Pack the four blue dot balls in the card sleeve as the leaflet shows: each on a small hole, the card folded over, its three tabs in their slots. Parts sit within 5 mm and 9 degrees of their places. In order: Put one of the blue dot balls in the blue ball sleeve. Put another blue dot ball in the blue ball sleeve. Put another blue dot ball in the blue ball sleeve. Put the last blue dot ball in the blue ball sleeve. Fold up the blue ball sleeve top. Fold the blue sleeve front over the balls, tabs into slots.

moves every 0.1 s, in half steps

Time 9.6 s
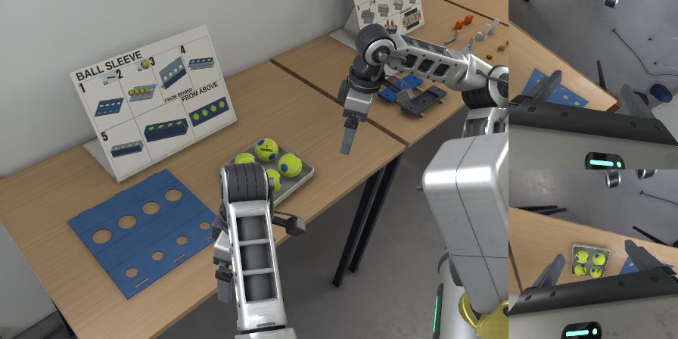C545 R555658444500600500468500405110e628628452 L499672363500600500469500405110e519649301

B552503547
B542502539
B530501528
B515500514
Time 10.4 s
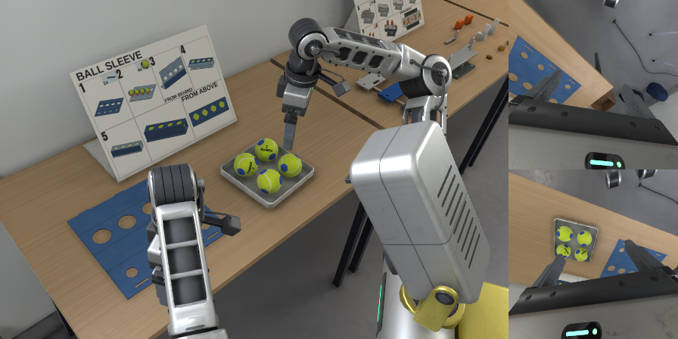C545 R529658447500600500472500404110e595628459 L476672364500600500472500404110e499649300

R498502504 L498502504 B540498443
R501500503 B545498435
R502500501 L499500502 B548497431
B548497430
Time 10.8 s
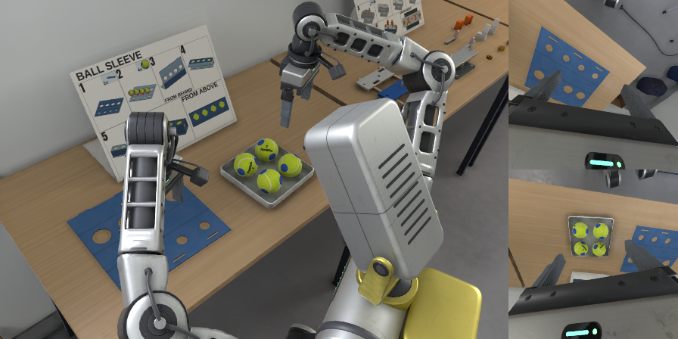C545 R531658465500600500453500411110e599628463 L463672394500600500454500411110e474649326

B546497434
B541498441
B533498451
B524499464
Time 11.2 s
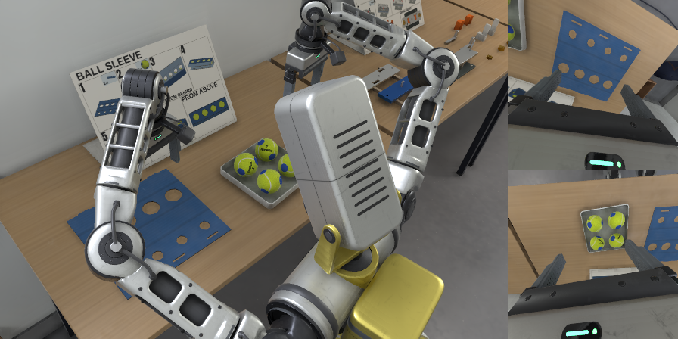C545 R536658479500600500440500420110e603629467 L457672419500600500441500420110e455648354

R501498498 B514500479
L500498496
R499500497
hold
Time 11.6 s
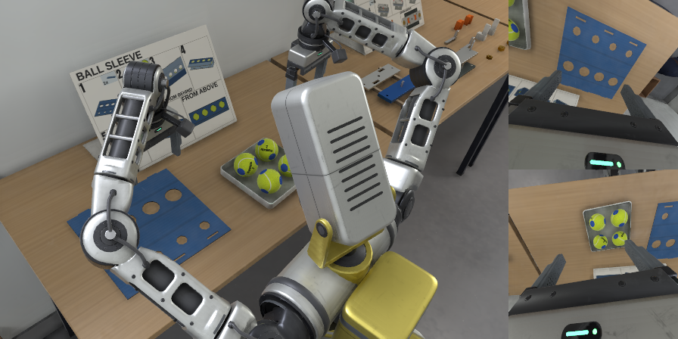C545 R537658481500600500437500422110e603628467 L456672425500600500438500422110e452648360

hold
hold
hold
R500496500 L500496500
R500486500e500486500 L500486500e500486500
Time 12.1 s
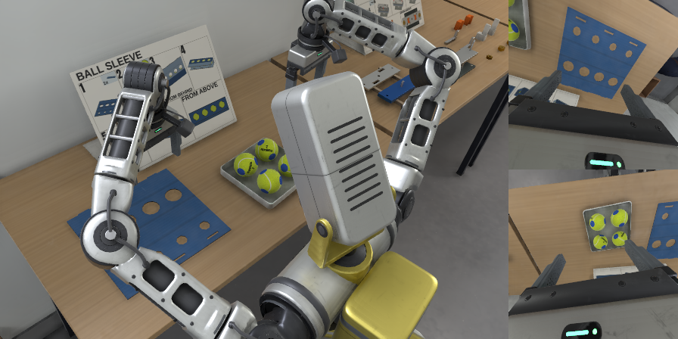C545 R537658481500600500437500422110e603628467 L456672425500600500438500422110e452648360

R500470500e500468500 L500470500e500468500
R500456500e500458500 L500456500e500458500
R500450500e498456499 L500450500e502454501
R500452500e498456499 L500452500e504454502
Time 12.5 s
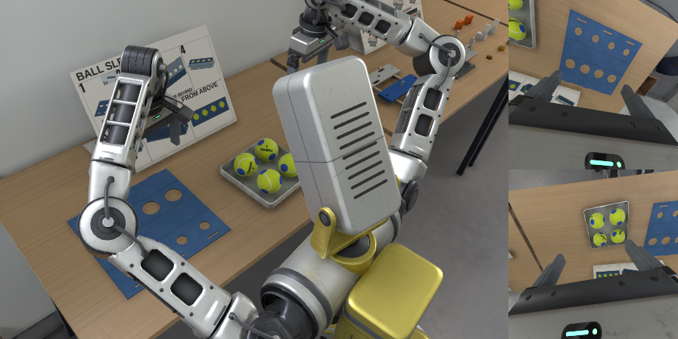C545 R537649481500600500437500422110e603620467 L456663425500600500438500422110e452640360

R500460500e500458500 L500460500e500460500
R500474500e504466502 L500476500e495470498
L500492500
hold
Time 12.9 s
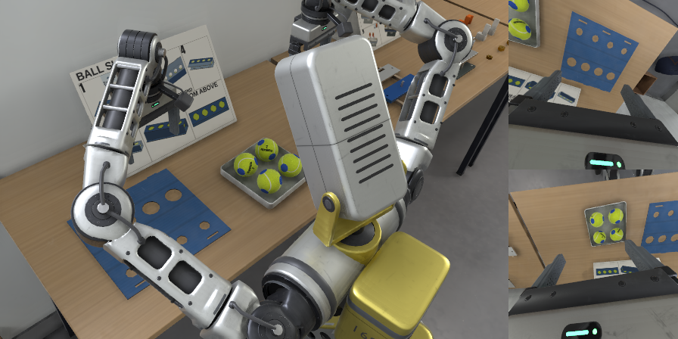C545 R537643481500600500437500422110e603613467 L456657425500600500438500422110e451633360

hold
hold
hold
L501506498499486493497e499496493
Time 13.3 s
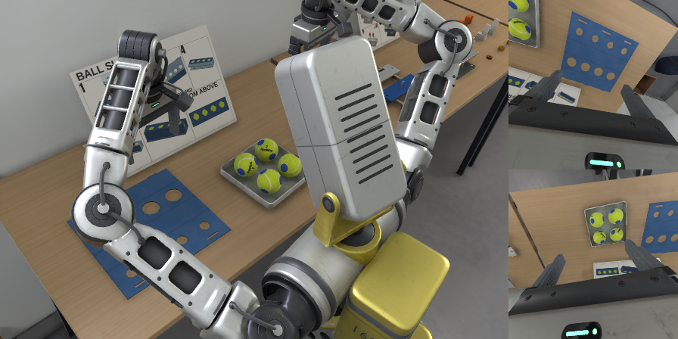C545 R537643481500600500437500422110e603613467 L456657425500600500438500422110e452634360

R500500500 L500512496499474487494e497492488
L498514495498468484500e497490481
L500514496497468483497e501486483
L500514496497466483500e501484483
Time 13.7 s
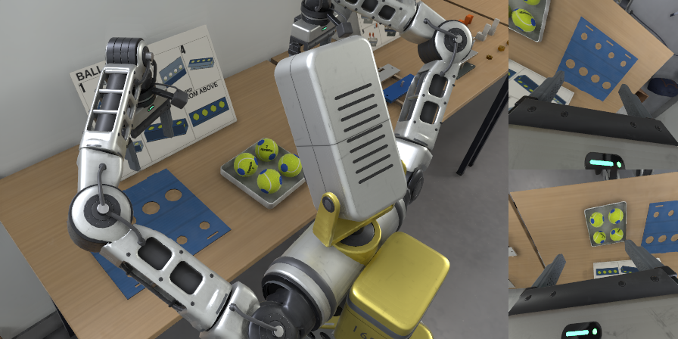C545 R537643481500600500437500422110e603613467 L456659424510600500454504411101e451631357

L500514496497466483497e498492484
L498512495495468482500
L498512495494468484497
L498514495492468483500
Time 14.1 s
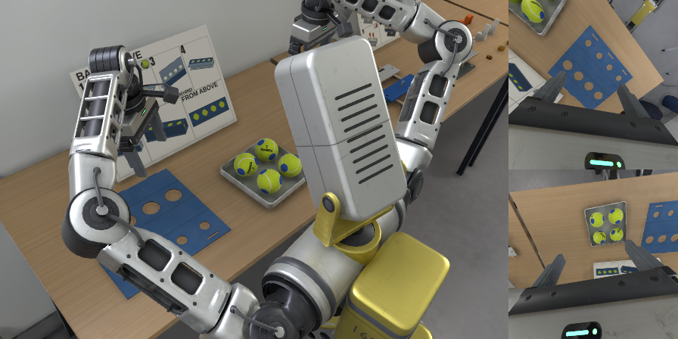C545 R537643481500600500437500422110e603613467 L456663423524597500482505402095e450631354

L498512495492468483497
L497510497492468483500
L497510497492468483500
L498510495490470482500
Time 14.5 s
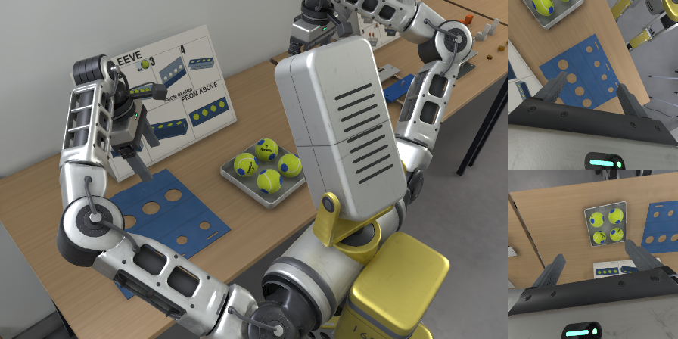C545 R537643481500600500437500422110e603613467 L455665422536593502507500400092e448635353

L498510495490470484494
L497510497488470484500
L497508497488470484500
L497508497488470484500
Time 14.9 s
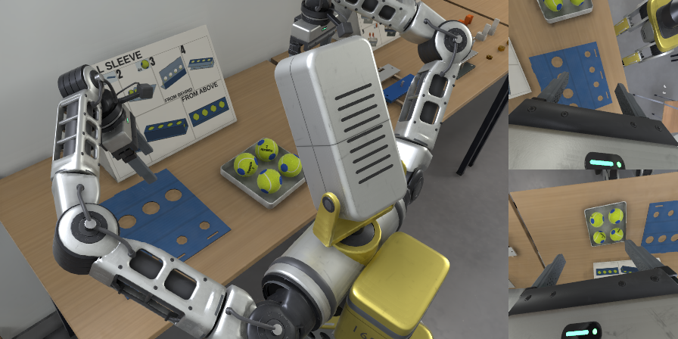C545 R537643481500600500437500422110e603613467 L455667421547588503529489405086e446637351

L498508495486470483495e495506491
L498508495486470483500
L495506496486470483497
L495508496484470482500
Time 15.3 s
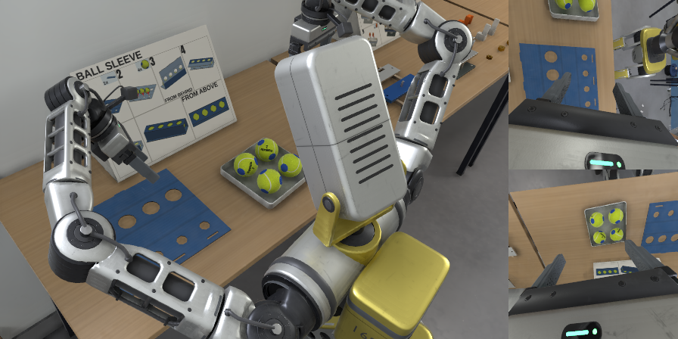C545 R537643481500600500437500422110e603613467 L454669420557582506547474416078e445639349

L495506496484470482497
L495506496484472482500
L495506496484474482497
L495506496482474481500
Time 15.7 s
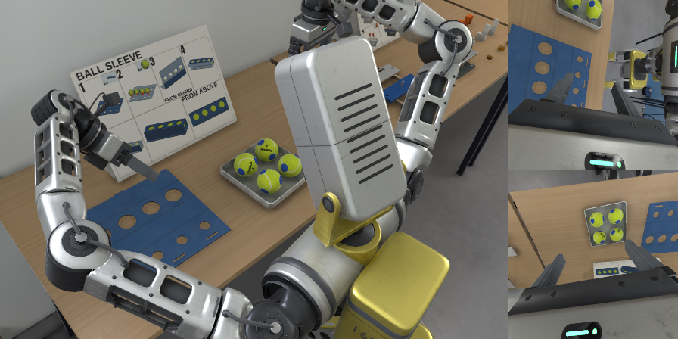C545 R537643481500600500437500422110e603613467 L453670419566574510559457432072e444642348

L494506495481472483497
L494506495480472482500
L494504495480474480497
L493504497480476480500
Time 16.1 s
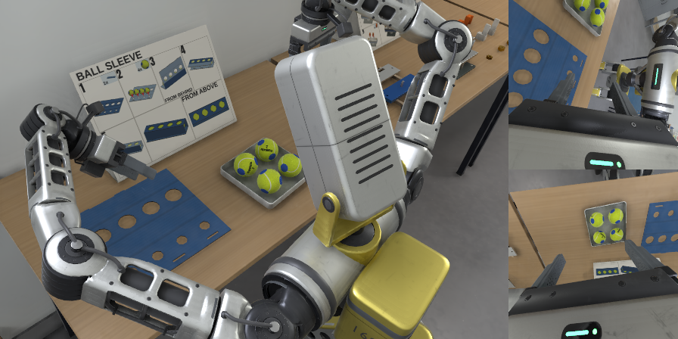C545 R537643481500600500437500422110e603613467 L452672418574566514564439453066e442645346

L492504494480476480497
L492504494480476480500e497506488
L492504494478476481497
L491504496478476481500
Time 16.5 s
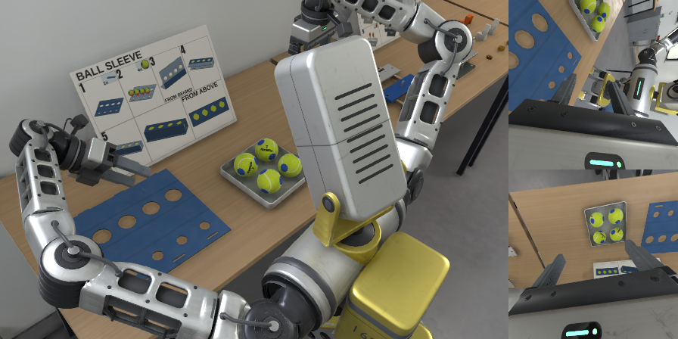C545 R537643481500600500437500422110e603613467 L450672417580557519560424475060e441647344

L489504495479476479500
L490504493479478479500
L492504494479480479500
L491502496477480479500
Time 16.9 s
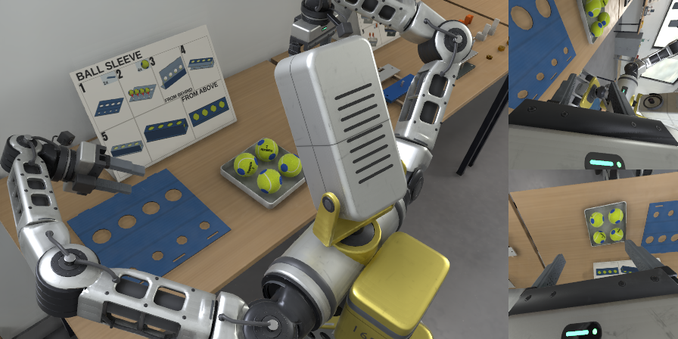C545 R537643481500600500437500422110e603613467 L448673416584549523551414496060e440650342

L488502497479480479500
L493502497488488488500
L498502499495496496500
hold
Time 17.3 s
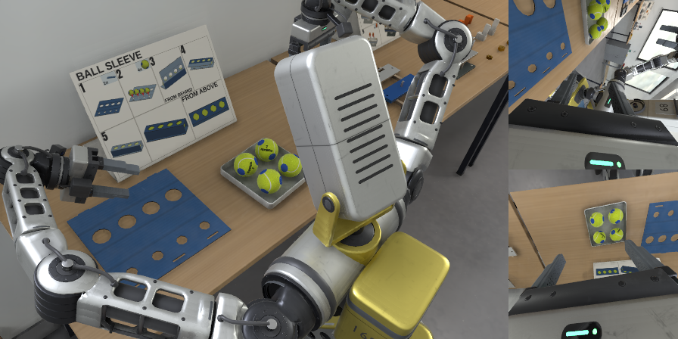C545 R537643481500600500437500422110e603613467 L446674415587542528540409512060e440651340

hold
L495502498491492491500
L489502495480484480500
L485504493478482477500
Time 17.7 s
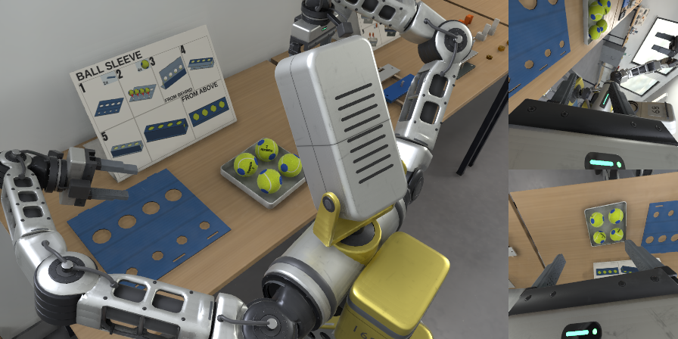C545 R537643481500600500437500422110e603613467 L445674415588538530532408521060e440652340

L485504493477482479500
L485502493475482478500e500502491
L485502493476482476500
L485502493476484476500
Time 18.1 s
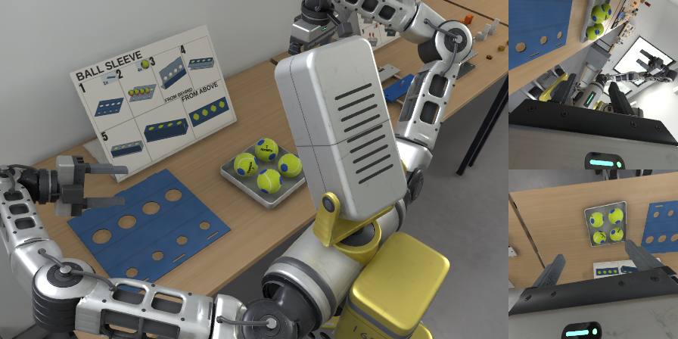C545 R537643481500600500437500422110e603613467 L442675413589529535515409539060e439654338

L484504491476484476500
L483504490478484475500
L482504492478484475500
L481504494477486474500
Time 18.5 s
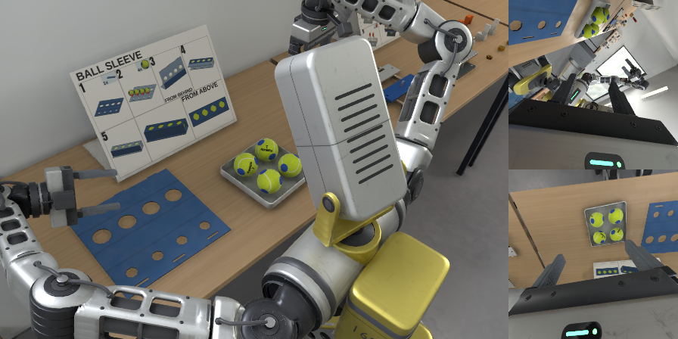C545 R537643481500600500437500422110e603613467 L439676411589519542492417555060e439657335

L482506492477488474500
L483506490477488474500
L481504489477488474500
L481504489477488474500
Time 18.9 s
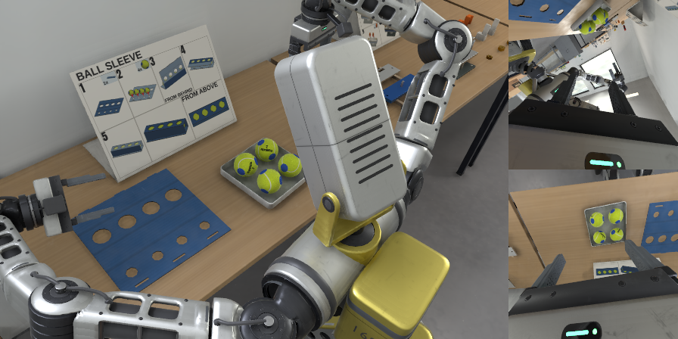C545 R537643481500600500437500422110e603613467 L434677409587509549468434568060e438660334

L480506491477488474500
L478504490477490472500
L479504488477490472500e501504492
L482504487479490473500
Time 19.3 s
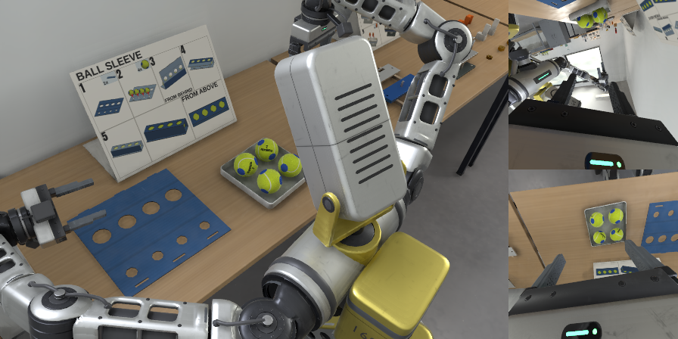C545 R537643481500600500437500422110e603614467 L429678407583500555451456575060e438662332

L482504487480490471500
L478506486478492470500
L476506485478492470500
L478504486480492471500
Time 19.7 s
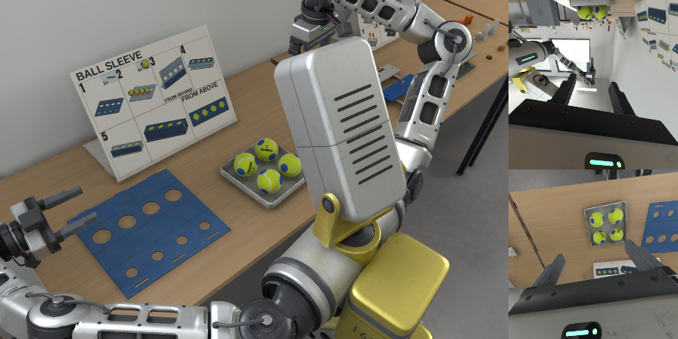C545 R537643481500600500437500422110e603614467 L425679404579492561438481576060e438664329

L480504487480492471500
L478504486480494471500
L478506486481494469500
L476506485483494470500
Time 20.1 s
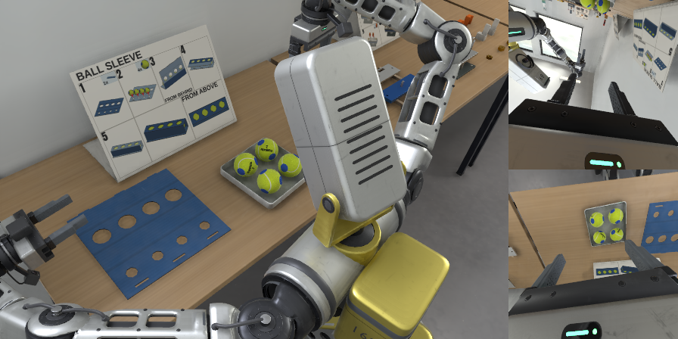C545 R537643481500600500437500422110e603614467 L420680400572485567433507574060e438666327

L477506483483494470500
L478506481483496470500
L479506484484496471500
L486504492490498482500
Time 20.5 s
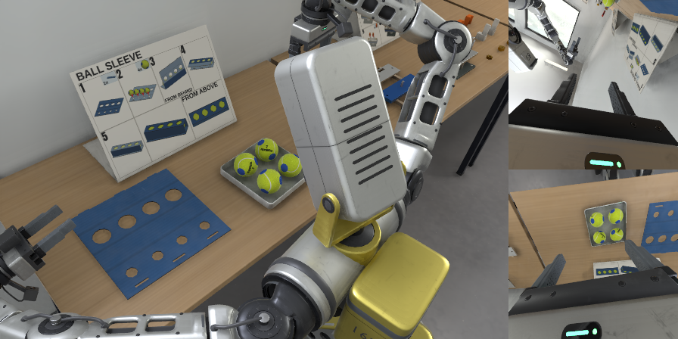C545 R537643481500600500437500422110e603614467 L415681397566478572435531569060e438669324

L497500497496498494500
hold
L500500500
hold
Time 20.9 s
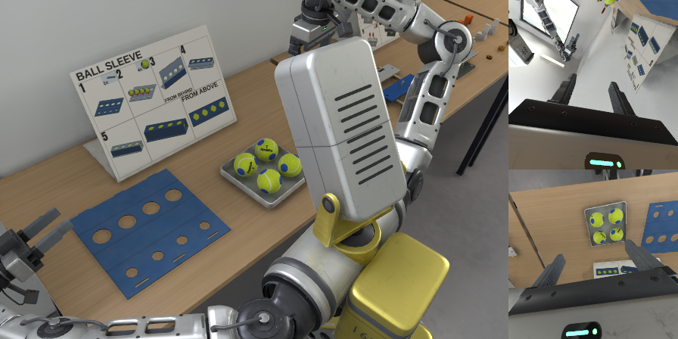C545 R537643481500600500437500422110e603614467 L415681396564477573435534568060e439669323

hold
hold
R502500501500502500500
R506502505500506500500
R515502511499512502500
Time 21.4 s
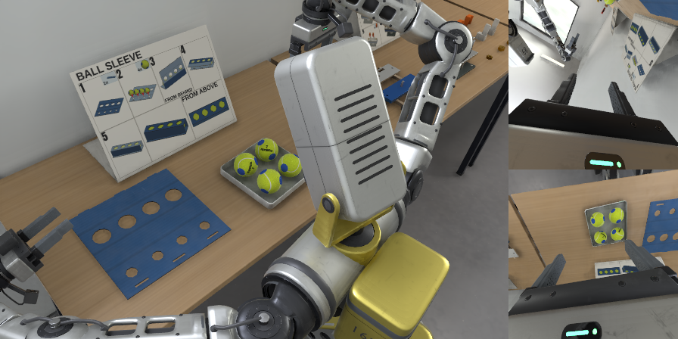C545 R538644482500600500435500424110e604614467 L415681396564477573435534568060e438669323

R524504515500518504500
R532508521500526504500e534512498
R538510524498532504500e537514497
R543514526496536505500e540520498
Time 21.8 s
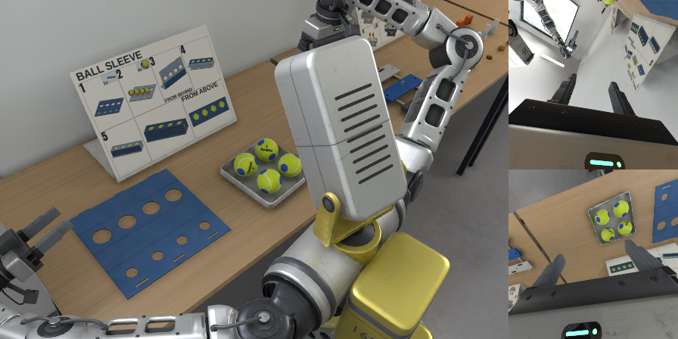C545 R545645487496600500420497439110e610617467 L415681396564477573435534568060e438669324

R549520528495540506500e547530499
R551528527492542507500e548536500
R549534527490546507500e548542502
R547542523489548506500e547548503
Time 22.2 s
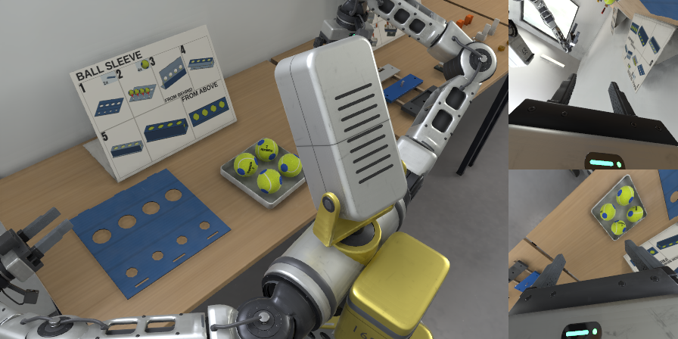C545 R556652493490599495405489470110e621625467 L415681396564477573435534568060e438669324

R542550519487548505500e543556506
R535558516484548506500e538562508
R524564511480546504500
R512568503479544504500
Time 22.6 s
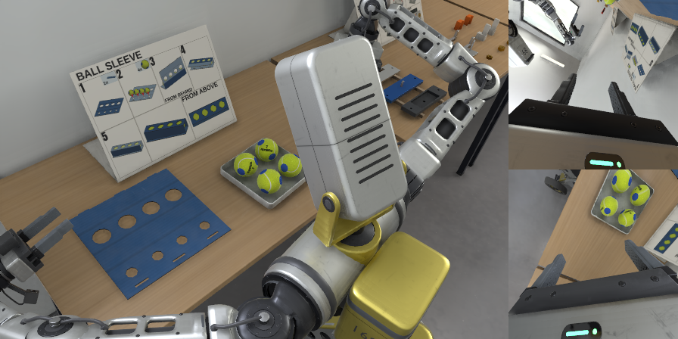C545 R563665496482598487402483507110e629638469 L415681396564477573435534568060e438669324

R497570497479540502500e511572520
R483570490478536499500e499576526
R469568482477532496500e490572528
R457562474480528495500e480564530
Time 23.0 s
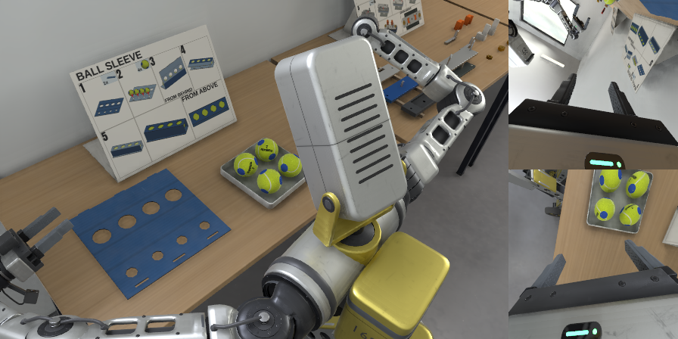C545 R558681493478595477407487535110e630655474 L415681396564477573435534568060e438669324

R448556470483524494500e467560534
R439548464486520492500e456558535
R436540458490518489500e449546536 Le497498501
R435532453492516488500e445530535
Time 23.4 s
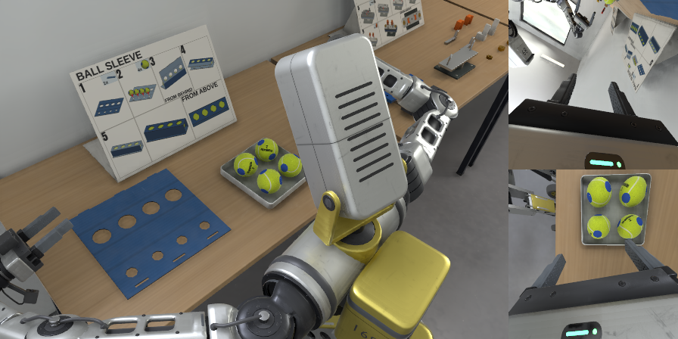C545 R546690486480594471413497549110e621667482 L415681396564477573435534568060e438668324

R436524452497512488500e437518533
R439520451502510486500e436508530
R444514453506510487500e436498526
R450510456509510489500e436492521
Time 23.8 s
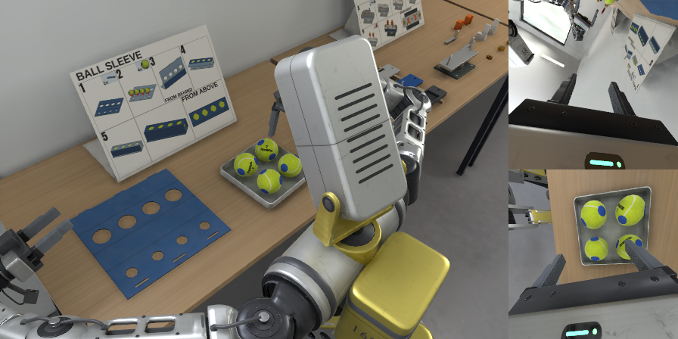C545 R531695474489596474418505557110e607669488 L415681396564477573435534568060e439669324

R458506457512508488500e441484519
R464504462514508489500e441478515
R471504467515508491500e449476510 Le500498500
R476504471517508492500e457474507
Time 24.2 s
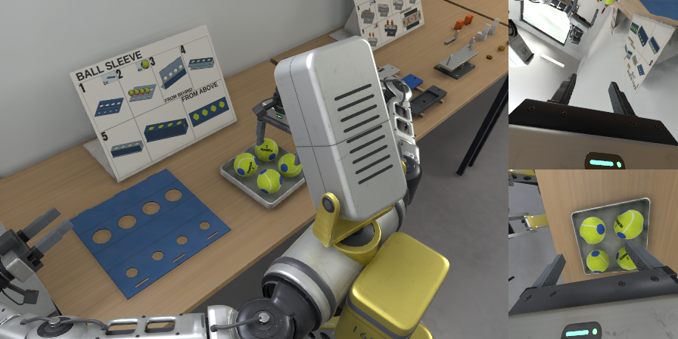C545 R524696466495599486422505562110e594665492 L415681396564477573435534568060e438669324

R482502477516506494500e459474503
R484500482513506495500e464474501
R489500486513506495500e475476502
R492500490512504497500e480478500
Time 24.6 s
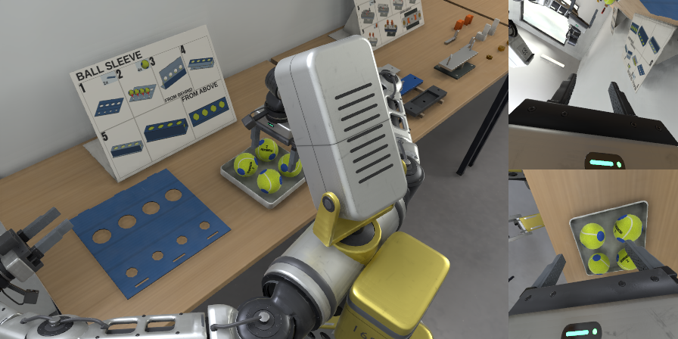C545 R521696462499600497425502566110e586659492 L415681396564477573435534568060e438668324

R494500493507504499500
R498500495504502500500
hold
R500500500501500498500
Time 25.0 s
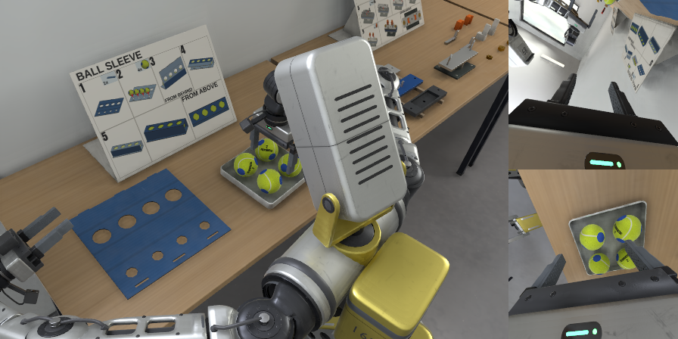C545 R520696461500600500426500567110e584657492 L415681396564477573435534568060e438669324

hold
hold
hold
R498504499500500500496
R498510499500500500485
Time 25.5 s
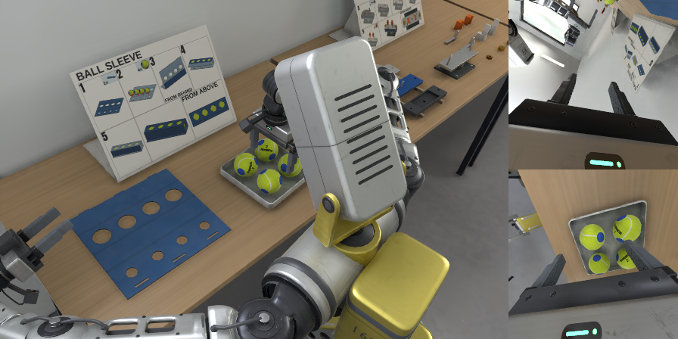C545 R520696461500600500426500567109e583657492 L415681396564477573435534568060e438669324

R501518498
R501526498500500500483
R500534500
R500540500499500502496
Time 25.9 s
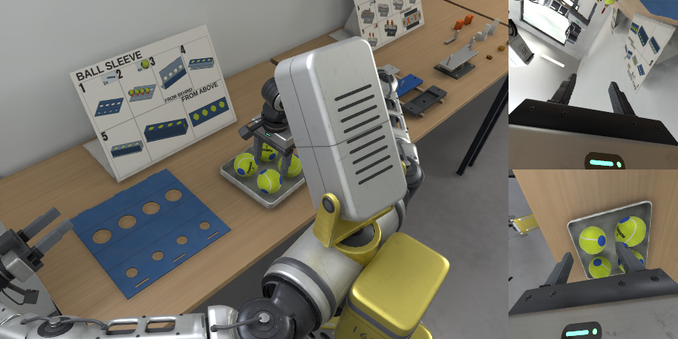C545 R520702461501600500426500567078e584660492 L415681396564477573435534568060e438669324

R502544501
R503544499500500500500
R501542498
R500540500
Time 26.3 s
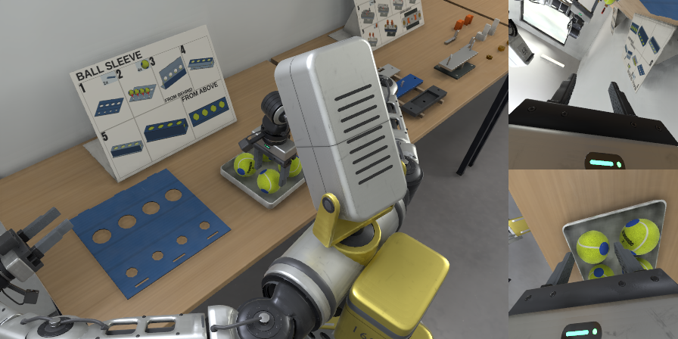C545 R520711461500600500426500567074e585664492 L415681396564477573435534568060e438669324

R502532501
R500524500e503502499
R500516500
R499510502
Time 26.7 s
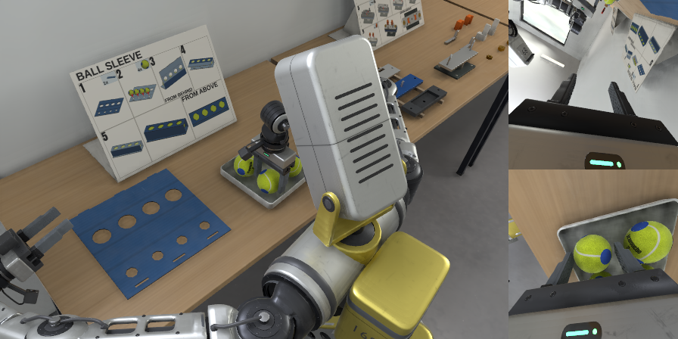C545 R521717461500600500426500567074e586665492 L415681396564477573435534568060e438668324

hold
hold
R500500500500500500485
hold
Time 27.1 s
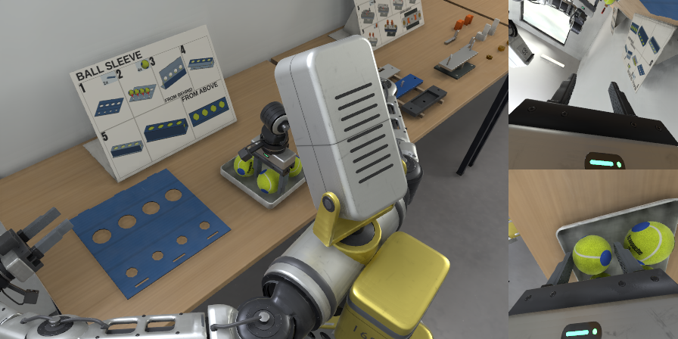C545 R521718461500600500426500567065e586666492 L415681396564477573435534568060e438668324

hold
hold
R500500500500500500491
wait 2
R500492500
R500482500
R498468499
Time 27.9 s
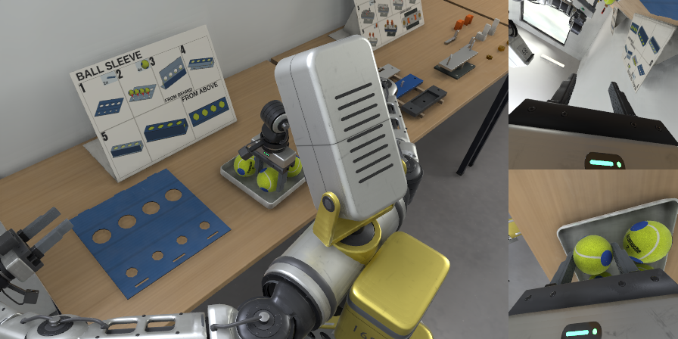C545 R521716461500600500426500567064e586665492 L415681396564477573435534568060e438668324

R498456499
R498444499
R495436498
R485442489
